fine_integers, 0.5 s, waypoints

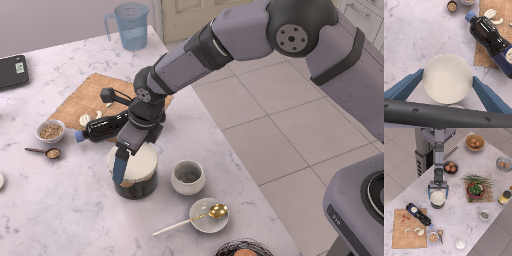R 435 -407 105, 20 -21 -96, -73 -68 0, 123. Camera 520 163 809, -27 -63 -73, -92 40 0
43481,-40696,10514,27506,-12004,4089,12260

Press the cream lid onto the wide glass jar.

43445,-40723,8644,27517,-12014,3966,9800
